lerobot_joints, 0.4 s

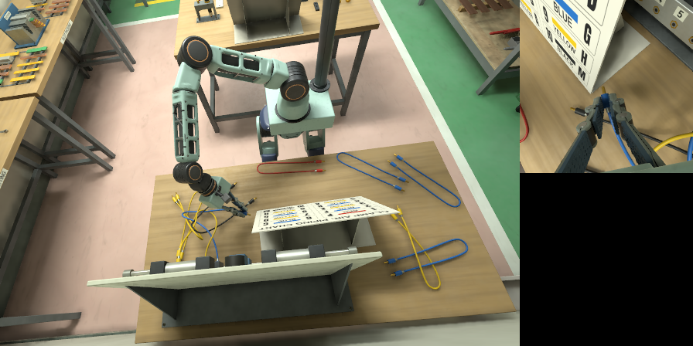R joints 88 56 62 100 -26 56 -87, 433 -251 82, 19 41 -89, 91 -42 0, 13. Torso joints 370. Base. Camera 737 -106 967, -46 -6 -89, 8 99 -11
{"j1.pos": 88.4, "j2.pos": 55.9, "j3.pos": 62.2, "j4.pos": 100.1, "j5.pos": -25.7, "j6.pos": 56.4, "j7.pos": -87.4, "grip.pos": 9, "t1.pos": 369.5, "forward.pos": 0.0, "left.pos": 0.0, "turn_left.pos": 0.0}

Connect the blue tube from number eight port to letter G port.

{"j1.pos": 89.7, "j2.pos": 51.5, "j3.pos": 60.4, "j4.pos": 103.7, "j5.pos": -21.4, "j6.pos": 47.0, "j7.pos": -75.2, "grip.pos": 0, "t1.pos": 369.5, "forward.pos": 0.0, "left.pos": 0.0, "turn_left.pos": 0.0}
